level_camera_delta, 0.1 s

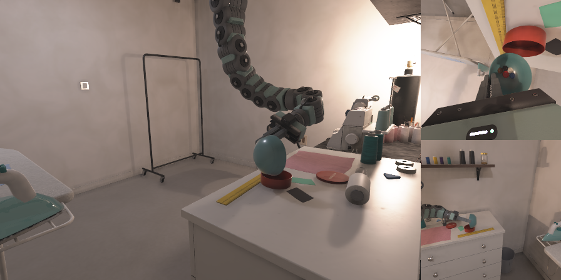R 153 178 727, -81 34 -48, 59 44 -68, 5. Base. Camera 296, -1 22 98, 100 2 0

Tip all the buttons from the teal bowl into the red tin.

R506501502497500508495 B500500500
